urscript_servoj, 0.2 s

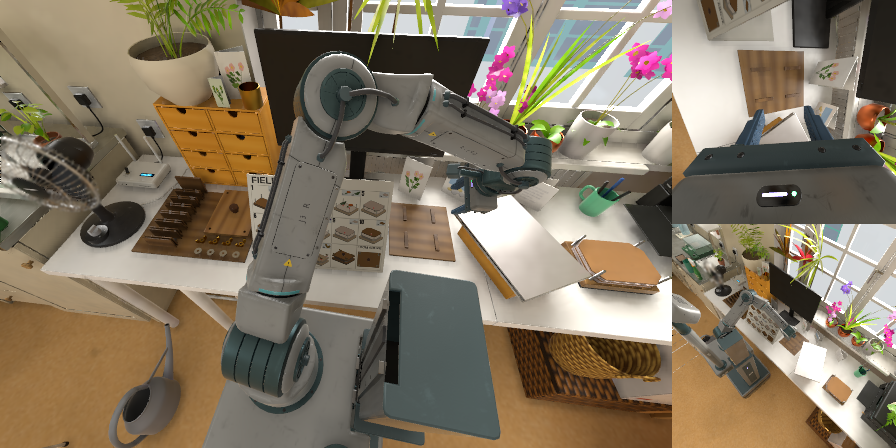R joints 96 41 -63 98 67 73 -7, -292 -428 279, 15 -42 -89, 8 -90 44, 56. Torso joints 505. Base. Head -80 53. Camera -64 76 773, 10 -60 -80, -99 -17 0
servoj([1.6838, 0.7163, -1.0941, 1.7189, 1.1729, 1.2788, -0.1300])
rq_move(125)
set_torso([0.505])
set_base([0.000, 0.000, 0.0000])
set_head([-1.4000, 0.9191])

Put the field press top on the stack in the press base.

servoj([1.4251, 0.6326, -1.2075, 1.7955, 1.0735, 1.2009, 0.0273])
set_torso([0.506])
set_base([0.000, 0.000, -0.0007])
